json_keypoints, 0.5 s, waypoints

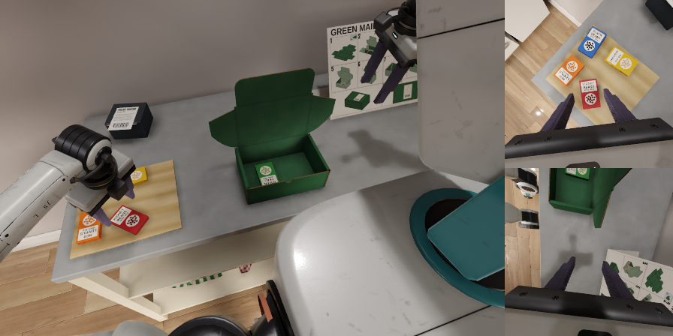R 507 -265 227, 17 0 -98, 98 -5 17, 66. L 438 441 87, 19 22 -96, 76 -65 0, 72. Base. Camera 43 195 624, 60 -16 -78, -29 -96 -3
{"right": {"points": [486.1, -265.4, 345.2, 464.9, -263.4, 219.6, 549.3, -267.3, 234.5]}, "left": {"points": [414.6, 414.3, 202.2, 472.6, 410.6, 87.6, 402.7, 470.8, 87.4]}, "base": [0.0, 0.0, 0.000]}

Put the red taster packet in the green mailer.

{"right": {"points": [486.1, -265.1, 345.2, 464.8, -263.2, 219.5, 549.2, -267.1, 234.5]}, "left": {"points": [415.6, 414.9, 140.5, 473.6, 411.5, 25.8, 403.9, 471.8, 25.8]}}
